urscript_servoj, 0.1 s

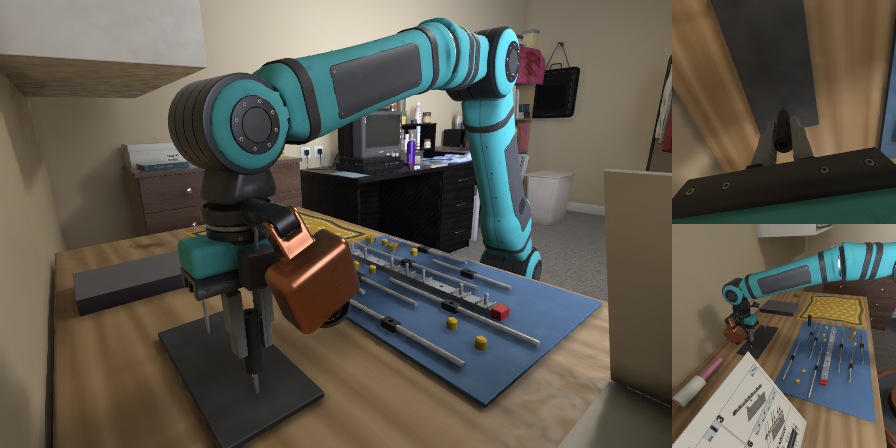R joints 6 26 78 0 75 -82, 906 -85 81, 0 0 -100, -97 24 0, 18. Base. Camera 1112 200 303, -75 -60 -27, -62 79 -3
servoj([0.1001, 0.4583, 1.3661, -0.0016, 1.3115, -1.4289])
rq_move(212)
set_base([0.000, 0.000, 0.0000])

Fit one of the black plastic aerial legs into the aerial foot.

servoj([0.0996, 0.4596, 1.3806, 0.0001, 1.2960, -1.4290])
rq_move(255)
set_base([0.000, 0.000, -0.0001])
